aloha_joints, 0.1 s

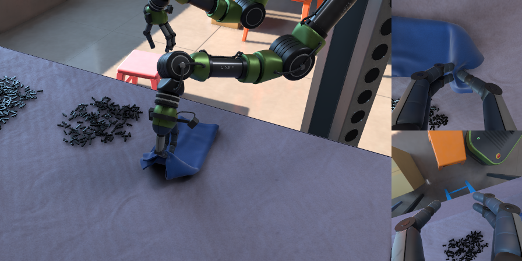R joints -2 16 103 -26 -100 -132, 561 -236 852, -9 13 -99, -56 81 16, 60, tips 0 -39 146, 12 38 146, -12 38 147. L joints 2 32 70 -31 -76 -129, 702 291 815, 1 0 -100, 61 79 0, 3, tips 0 8 142, 12 -12 146, -12 -11 145. Torso joints 558. Camera 927 1075 1536, -29 -73 -62, -94 35 3
[0.027, 0.564, 1.223, -0.533, -1.327, -2.246, 0.02, 0.000, 0.008, 0.142, 0.012, -0.012, 0.146, -0.012, -0.011, 0.145, -0.029, 0.284, 1.798, -0.452, -1.744, -2.307, 0.48, 0.000, -0.039, 0.146, 0.012, 0.038, 0.146, -0.012, 0.038, 0.147, 0.558]

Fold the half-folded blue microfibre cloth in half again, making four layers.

[0.018, 0.550, 1.254, -0.541, -1.341, -2.246, 0.00, 0.000, -0.002, 0.137, 0.012, 0.000, 0.141, -0.012, 0.000, 0.140, -0.029, 0.284, 1.797, -0.451, -1.746, -2.307, 0.48, 0.000, -0.040, 0.146, 0.012, 0.038, 0.146, -0.012, 0.038, 0.147, 0.558]
